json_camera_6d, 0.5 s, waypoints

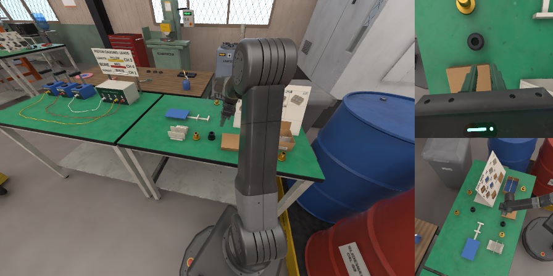R 85 -88 807, -20 66 72, 16 -71 69, 24. Base. Camera 602, 0 -73 -68
{"arm": {"position": [0.085, -0.088, 0.807], "rotation": [-0.967, -0.251, -0.038, 0.156, -0.707, 0.690], "gripper": 0.024}, "base": [0.000, 0.000, 0.000]}

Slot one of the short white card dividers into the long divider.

{"arm": {"position": [-0.111, -0.098, 0.836], "rotation": [-0.915, -0.379, -0.139, 0.182, -0.695, 0.696], "gripper": 0.024}, "base": [0.000, 0.000, 0.000]}
